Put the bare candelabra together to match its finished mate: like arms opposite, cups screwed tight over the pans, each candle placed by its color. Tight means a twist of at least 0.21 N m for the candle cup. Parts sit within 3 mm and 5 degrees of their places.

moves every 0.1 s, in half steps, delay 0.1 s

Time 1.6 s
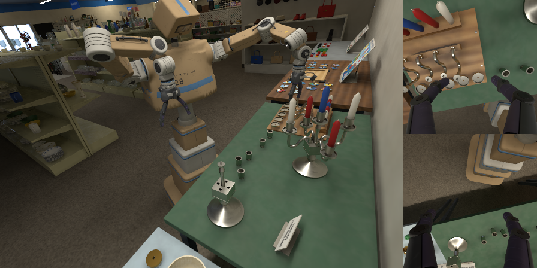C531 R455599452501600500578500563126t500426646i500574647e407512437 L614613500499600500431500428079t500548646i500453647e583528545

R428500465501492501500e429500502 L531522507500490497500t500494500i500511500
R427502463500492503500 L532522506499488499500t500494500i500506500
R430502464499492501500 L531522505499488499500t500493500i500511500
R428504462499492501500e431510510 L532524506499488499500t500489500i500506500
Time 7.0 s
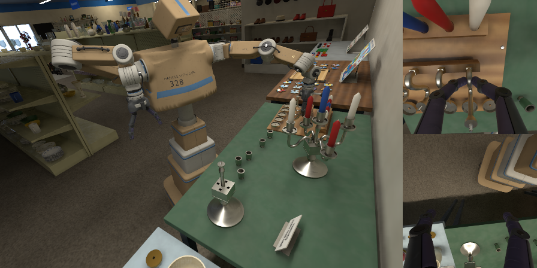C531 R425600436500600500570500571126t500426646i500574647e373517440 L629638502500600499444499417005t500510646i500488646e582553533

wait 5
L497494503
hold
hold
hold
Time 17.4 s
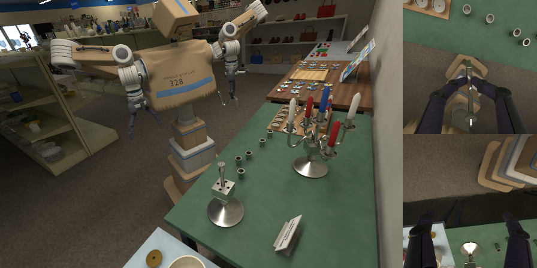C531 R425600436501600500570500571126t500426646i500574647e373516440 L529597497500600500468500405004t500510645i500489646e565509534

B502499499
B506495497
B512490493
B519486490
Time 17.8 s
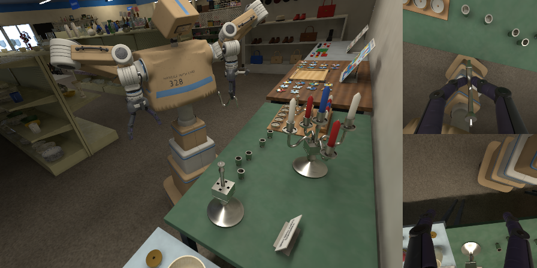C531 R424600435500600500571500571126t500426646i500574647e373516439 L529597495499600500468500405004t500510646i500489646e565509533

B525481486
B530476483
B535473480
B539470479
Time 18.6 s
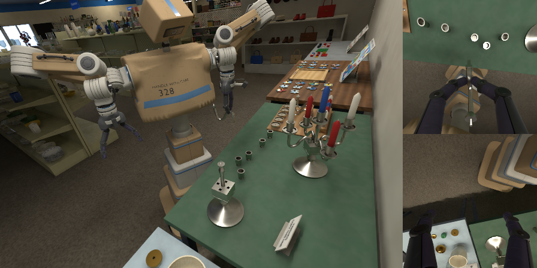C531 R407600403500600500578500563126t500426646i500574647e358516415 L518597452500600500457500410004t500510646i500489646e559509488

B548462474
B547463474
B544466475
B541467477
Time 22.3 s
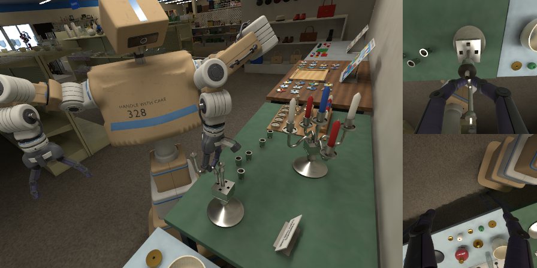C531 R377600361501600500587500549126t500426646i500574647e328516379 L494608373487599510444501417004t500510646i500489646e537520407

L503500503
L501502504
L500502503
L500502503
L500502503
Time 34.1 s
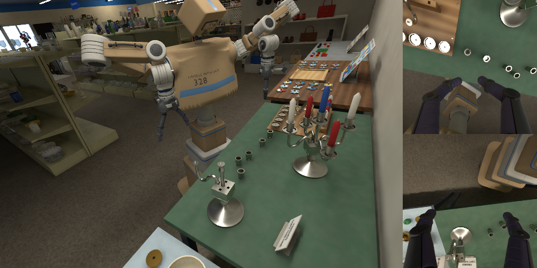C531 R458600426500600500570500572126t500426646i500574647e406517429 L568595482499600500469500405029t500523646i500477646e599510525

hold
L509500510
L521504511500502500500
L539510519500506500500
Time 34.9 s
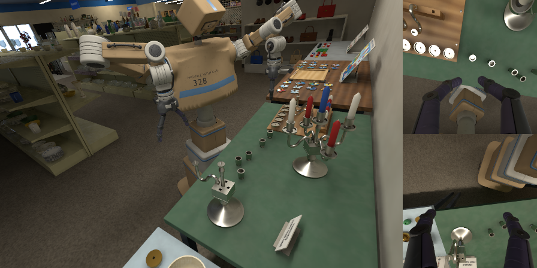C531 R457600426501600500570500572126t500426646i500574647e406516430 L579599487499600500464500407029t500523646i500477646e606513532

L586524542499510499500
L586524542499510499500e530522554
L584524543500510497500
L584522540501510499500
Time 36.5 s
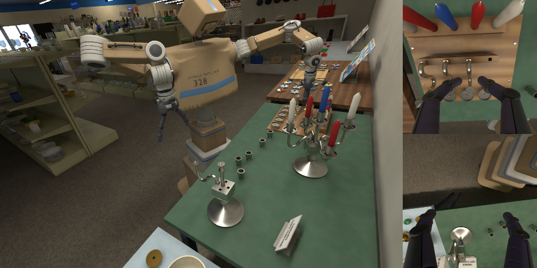C531 R458600426500600500570500572126t500426646i500574647e405517430 L636628515499600500443500418029t500523646i500477646e623537563

hold
L499498501
hold
hold
hold
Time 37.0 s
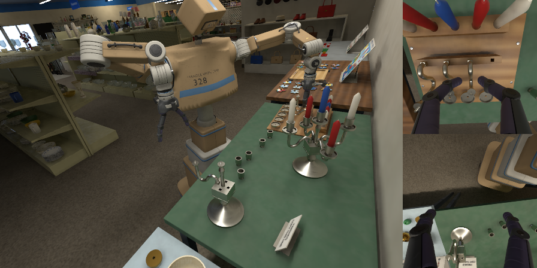C531 R458600426500600500570500572126t500426646i500574647e406516429 L636630516500600500444500417029t500523646i500477646e623539564

hold
hold
L496496501
hold
L496496501
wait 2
L499500501
L499504501
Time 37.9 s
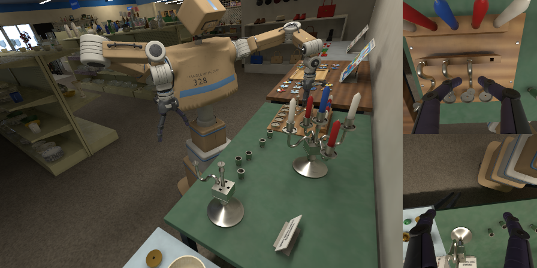C531 R458600426500600500570500572126t500426646i500574647e406516429 L636630516500600500443500417029t500523646i500477646e623539564

L499510501
L500516503
L498522504e502518493
L498524504e503522495
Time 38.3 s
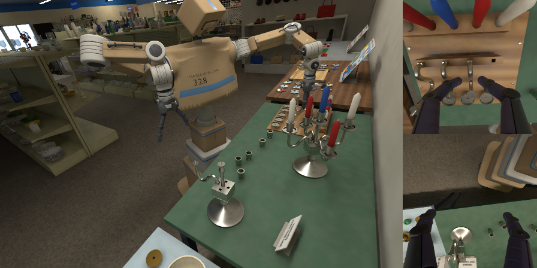C531 R458600426500600500570500572126t500426646i500574647e406516429 L636633516500600500443500417029t500523646i500477646e624540564

L498520504
L497516503
L497512503
L499504501
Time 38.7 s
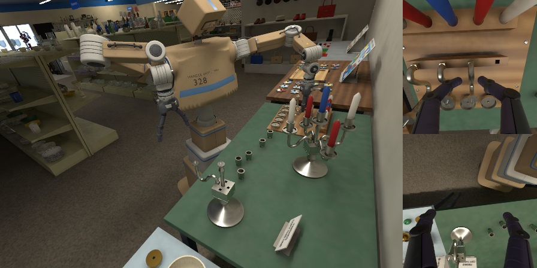C531 R458600426500600500570500572126t500426646i500574647e406516429 L636638516499600500443500418029t500523646i500477646e624543563

L499500501
hold
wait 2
Lt500495500i500504500
hold
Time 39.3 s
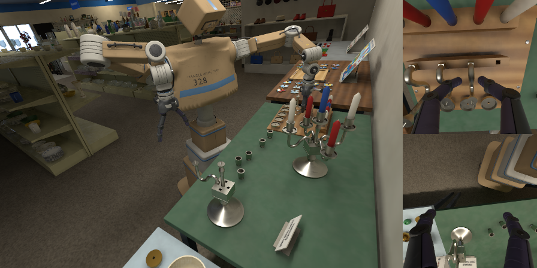C531 R458600426500600500570500572126t500426646i500574647e406516429 L636638516500600500443500418029t500523646i500477646e624544563

Lt500495500i500504500
Lt500495500i500504500
Lt500495500i500504500
Lt500495500i500504500
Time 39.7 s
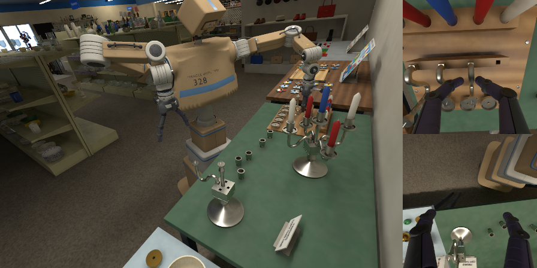C531 R458600426500600500570500572126t500426646i500574647e406516429 L636638516500600500443500418019t500517646i500481646e624544563

Lt500501500i500504500
Li500504501
Li500504500
Li500505500
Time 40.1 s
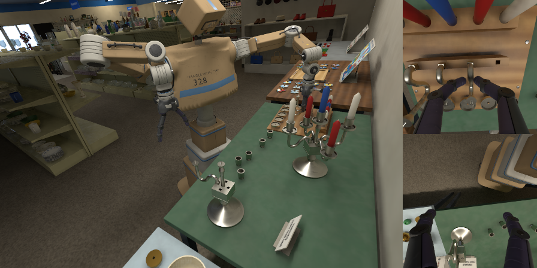C531 R458600426500600500570500572126t500426646i500574647e406516429 L636638516500600500443500418014t500517646i500486647e624544563

Li500506500
Li500505500
Li500502500
Lt500487495i500517491
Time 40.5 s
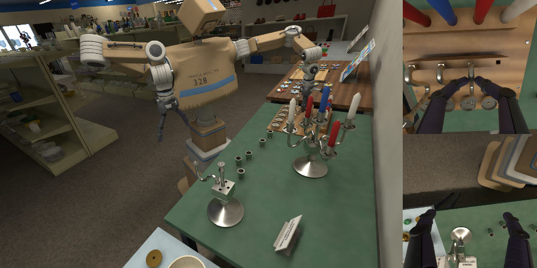C531 R458600426500600500570500572126t500426646i500574647e406516429 L636638516500600500444500417010t500517646i500491647e624544563

Lt500474487i500533477
Lt500466480i500543465
hold
hold
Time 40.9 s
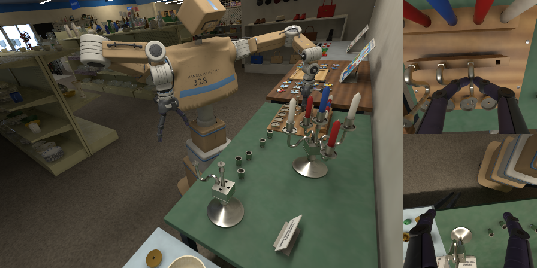C531 R458600426500600500570500572126t500426646i500574647e406516429 L636638516500600500443500418004t500514645i500493645e624544563

L499494501t500469481
L499492501
L499490501t500472484i500539471
L501504499t500475484i500539468
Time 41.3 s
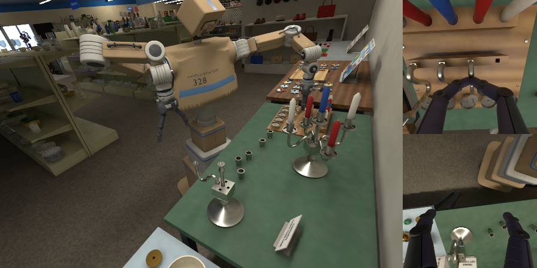C531 R457600426501600500570500572126t500426646i500574647e406516429 L635637517500600500443500418000t500508643i500495645e624543564

hold
L501502499
hold
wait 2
L499498501500500500500
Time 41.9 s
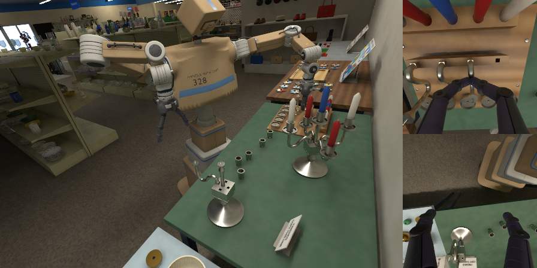C531 R457600426500600500570500572126t500426646i500574647e406516429 L635637517500600500443500418000t500508643i500495645e624543563

hold
hold
hold
L499496501
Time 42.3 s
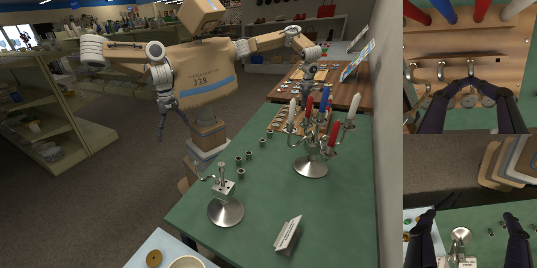C531 R458600426500600500570500572126t500426646i500574647e406516429 L635637517500600500443500418000t500508642i500495645e624543564

hold
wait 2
Lt500476485i500539468
Lt500484491i500528480
Lt500501500i500504496
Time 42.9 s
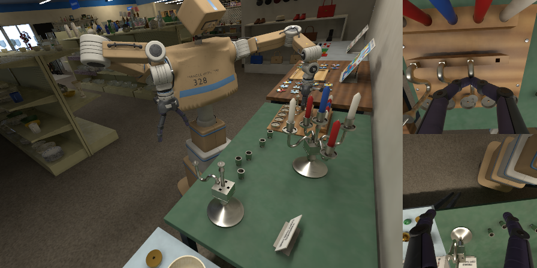C531 R458600426500600500570500572126t500426646i500574647e406516429 L635637517500600500443500418000t500508643i500495645e624543564

Lt500514503i500484501
L499498501t500516504i500480502
Lt500517504i500478504
Lt500507501i500490502
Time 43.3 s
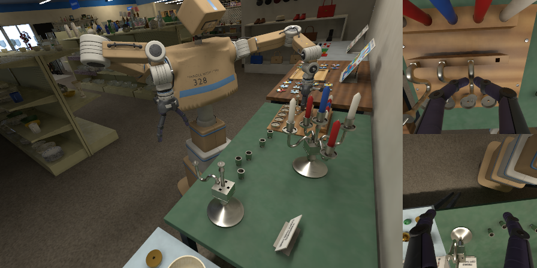C531 R458600426500600500570500572126t500426646i500574647e406516429 L635637517500600500443500418015t500518645i500486645e624543564

Lt500501500
Li500501500
Lt500498500
hold
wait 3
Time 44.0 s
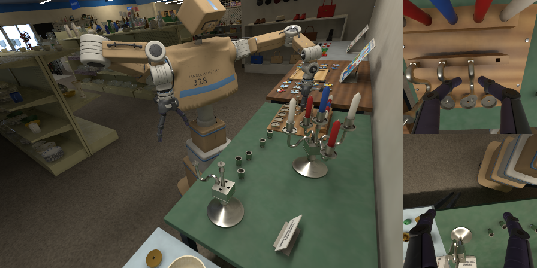C531 R458600426500600500570500572126t500426646i500574647e406516429 L635637517499600500443500418030t500524646i500477647e624543564

hold
L497496500
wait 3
L501500499
L506502497
L506502495
L506500495
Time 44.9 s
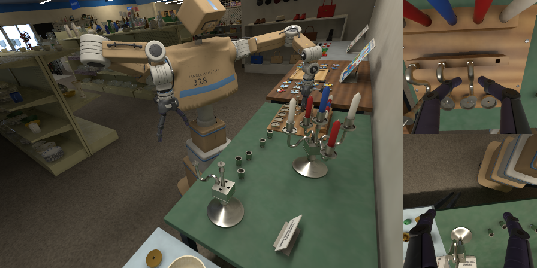C531 R458600426500600500570500572126t500426646i500574647e406516429 L636638516499600500443500418030t500524646i500477647e624543563

L505500493e502510490
L506498495499498499500e500512492
L506498495
L505498493
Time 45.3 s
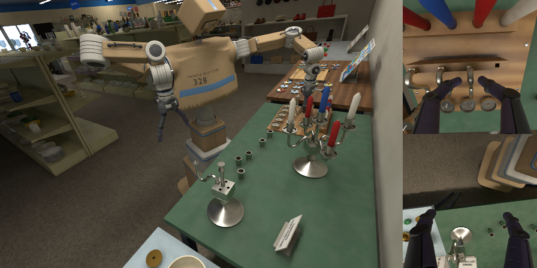C531 R458600426500600500570500572126t500426646i500574647e406516429 L637639515499600500444500417030t500524646i500477647e624545562

hold
L499498499
hold
hold
L499496501
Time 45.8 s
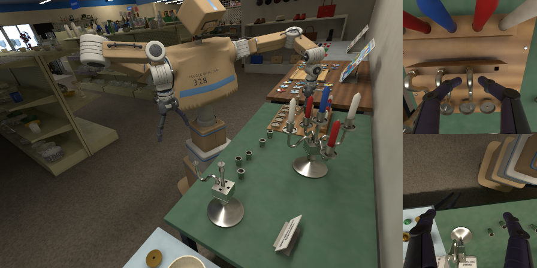C531 R458600426500600500570500572126t500426646i500574647e406516429 L638639514500600500444500417030t500524646i500477647e624545561

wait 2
Lt500495500i500505500
hold
Lt500494500i500505500
Lt500495500i500505500
Lt500495500i500505500
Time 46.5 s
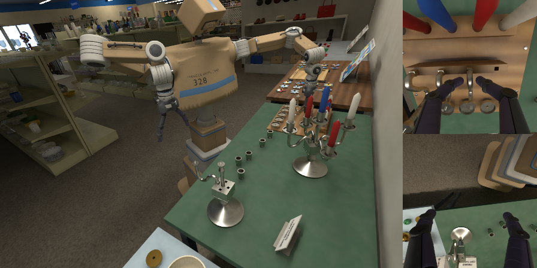C531 R458600426500600500570500572126t500426646i500574647e406516429 L638639514500600500444500417021t500519646i500481647e624545561

Lt500495500i500505500
Lt500495500i500505500
Lt500495500i500505500
Lt500500499i500506500
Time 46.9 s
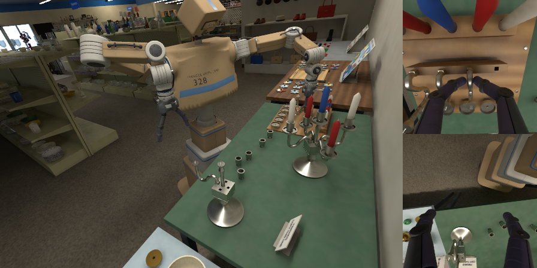C531 R458600426500600500570500572126t500426646i500574647e406516429 L638639514500600500444500417010t500513646i500486647e624545561

Lt500493497i500510496
Lt500480489i500528484
Lt500468481i500541470
Lt500467478i500543466
Lt500468479i500543466
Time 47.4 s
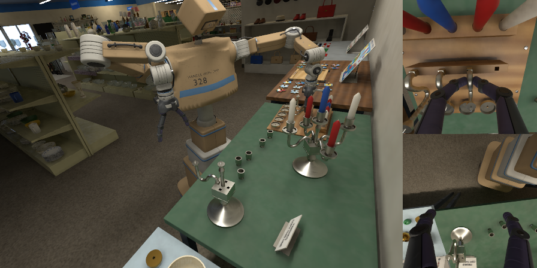C531 R458600426500600500570500572126t500426646i500574647e406516429 L638639514500600500444500417005t500511645i500490646e624545561

Lt500469480
Lt500476484i500535472
Lt500508504i500497502
Lt500501501i500507497
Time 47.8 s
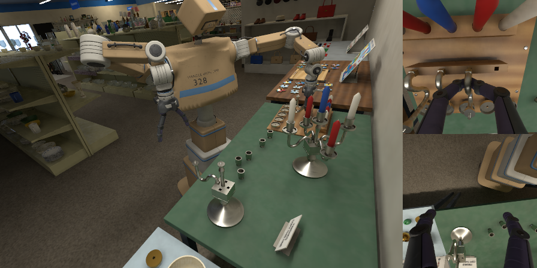C531 R458600426500600500570500572126t500426646i500574647e406516429 L638639514500600500444500417000t500502641i500496643e624545561

L499494501t500495498i500516492
L499492501t500504502i500499501
L499488501t500498500i500507497
L499486501t500504502i500498501
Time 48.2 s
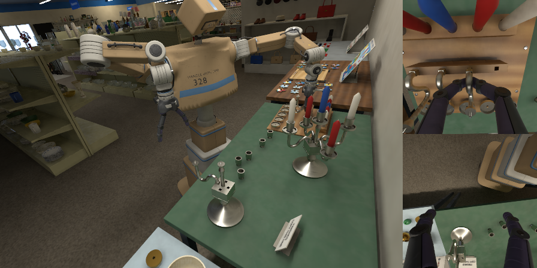C531 R458600426500600500570500572126t500426646i500574647e406516429 L638638514500600500444500417000t500506643i500496644e624545561

L499484501t500496499i500508497
L496484501t500491496i500516492
L497484500t500487494i500520489
L499484501t500487494i500520489
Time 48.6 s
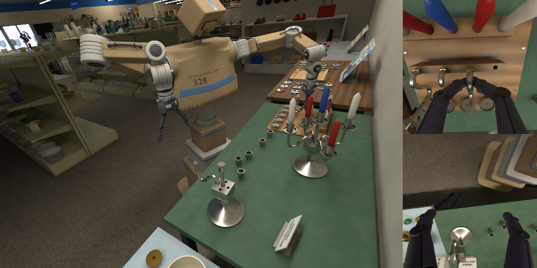C531 R458600426500600500570500572126t500426646i500574647e406516429 L638636514500600500444500417000t500507645i500496645e624544562

L499484501t500484492i500523486
L499484501t500482489i500527482
L497484500t500478486i500532477
L499484501t500475484i500535473
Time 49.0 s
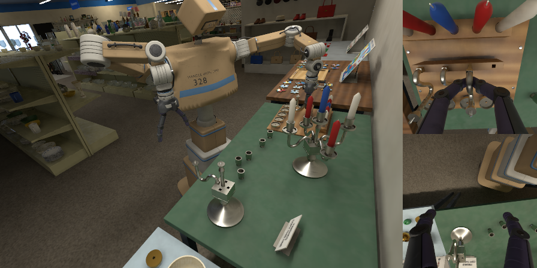C531 R458600426500600500570500572126t500426646i500574647e406516429 L638633514500600500444500417000t500506644i500498644e624543562

L499484501t500473482i500538468
L499484501t500474482
L496484501i500539467
L496484501i500541465
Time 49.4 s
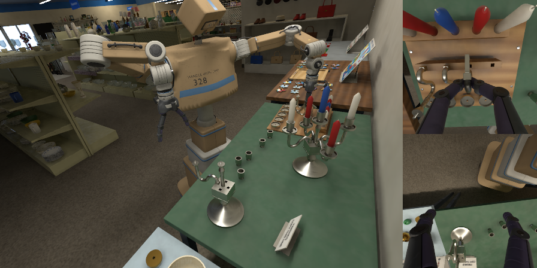C531 R458600426500600500570500572126t500426646i500574647e406516429 L638631514500600500444500417000t500502642i500497645e624542562

L499484501t500476484
L499484501
L497486500
L497488500
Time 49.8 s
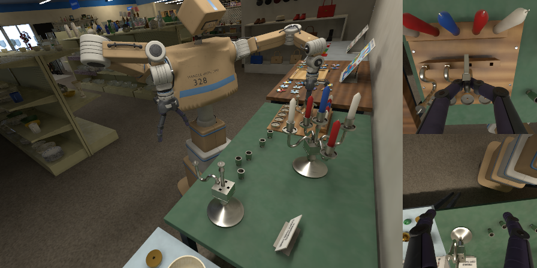C531 R458600426500600500570500572126t500426646i500574647e406516429 L638628514500600500444500417000t500501641i500497646e624541563

hold
L499494501
hold
hold
hold
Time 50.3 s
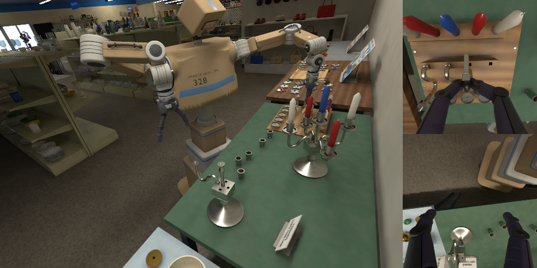C531 R458600426500600500570500572126t500426646i500574647e406516429 L638627514500600500444500417000t500501641i500497646e624541563

R500498503500502500500 L496494501
R504498502500504500500t500501500i500499500 L494490500
R510500505500506500500t500505502i500493503 L490486498500498500500
R514500506500510500500t500502500i500498500 L488484495500496500500
R519500507501514501500t500505502i500492503 L486480494500496500500
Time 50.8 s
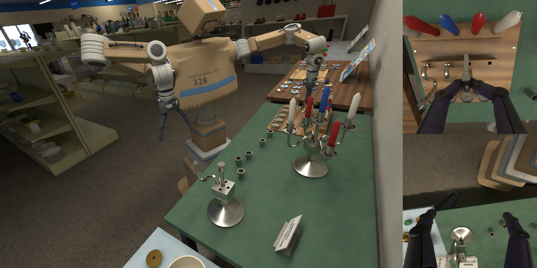C531 R459600427500600500572500570126t500427646i500572647e407516429 L638626514500600500445500417000t500501641i500497646e624540563

R526500509501518501500t500501499i500500499 L486478494500496500500
R531502510504522502500t500507502i500490503 L486478494500496500500
R535502512504524502500t500501499i500501498 L486478494500494500500e496482487
R536502511505524503500t500505501i500493501 L485478492e496480487
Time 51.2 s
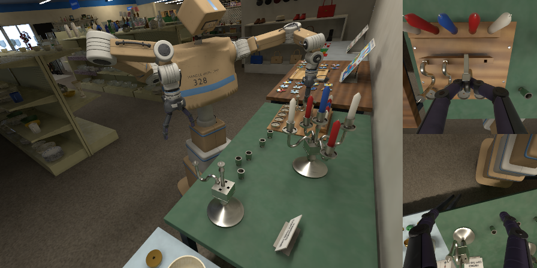C531 R464601428499600501580500560119t500431647i500567649e414514427 L635623512500600500447500415000t500501641i500497646e623539562

R535502512505522503500t500513502i500479502 L483480493501496501500e496482487
R535502512507524502500t500501500i500500499 L483480493501494501500
R535502512507524502500t500509500i500488501 L483480493500494500500
R535502512507524502500t500493497i500512496 L481480490500494500500
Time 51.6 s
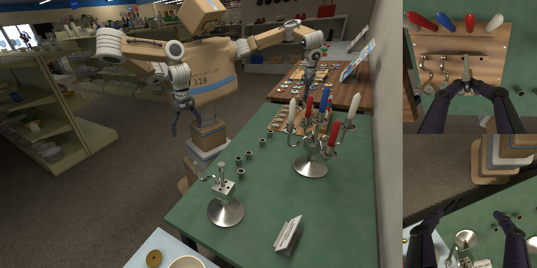C531 R472601430497600506589500546095t500441649i500553650e423514426 L633619510500600500450500413000t500501641i500497646e623535561

R536502511507524502500t500503500i500495500 L481480490500494500500e495484486
R538502512510524502500t500496498i500509497 L479482489500494500500e494480484
R536502513510522502500t500501499 L479484489500494500500e495482483
R535502515510522502500t500499499i500505498 L479486489500494500500e495486483
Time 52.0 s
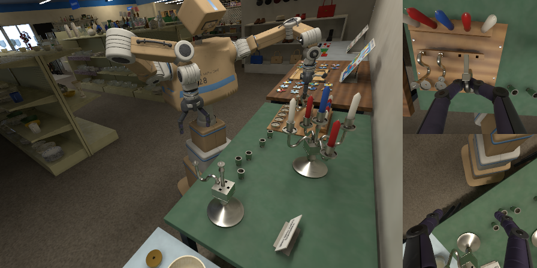C531 R481602433496599512596500529100t500440648i500556649e431515424 L629616508500600500454500411000t500501641i500497646e622532559

R536502513508524500500t500501499i500499499 L481486488500494500500e495490480
R535502512510524499500t500506500i500495501 L479488489500492500500
R536502513511524501500t500503500i500497500 L478486487500492500500
R536502513513524499500t500505501i500493501 L477488486500492500500
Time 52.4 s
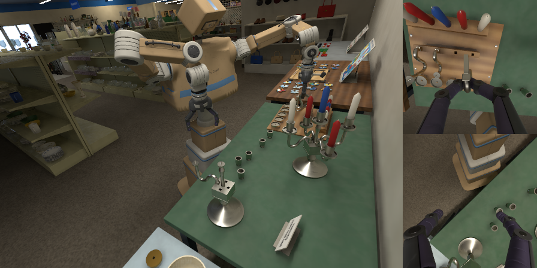C531 R489603436497598520599500513102t500441646i500560647e438517423 L626614505500600500459500409000t500501641i500497646e621530557

R537502515513524499500t500511501i500482501 L478488485500494500500
R536502513511524498500t500502500i500495500 L480490486501494501500e494486478
R537504515511524498500t500512500i500481500 L478492487501494501500
R536504516513524496500t500496499i500507499 L478492487500492500500
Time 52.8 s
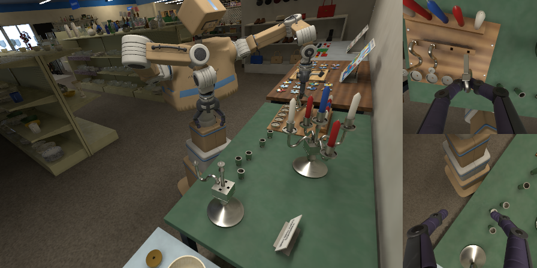C531 R498604439502596529600500494082t500449647i500548648e443522422 L621612502499600501464500407000t500501641i500496646e620528553

R536502516514524498500t500498499i500505499 L477492486499492499500
R536502516513522496500 L478490485500492500500
R537504518513524496500t500500499i500502499 L480492486500492500500
R537502518513524494500e507522493 L478492487500494500500
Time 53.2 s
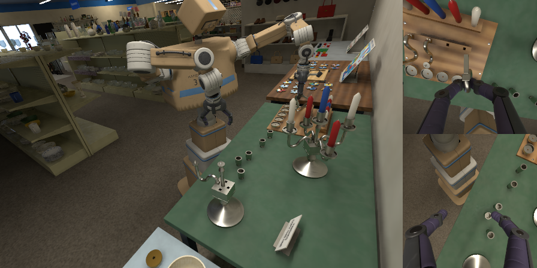C531 R506605442507593537598500479086t500448646i500551647e446525421 L618611499500600500468500405000t500501641i500496646e620527551

R537502518513524494500t500503500i500498499e506522495 L478492487500494500500e490488480
R537502518513524494500t500507500i500495500 L477492486500492500500
R539504519515524492500t500503500i500497500 L477494486500492500500
R539502519515524492500t500507500i500490500 L478494485500492500500
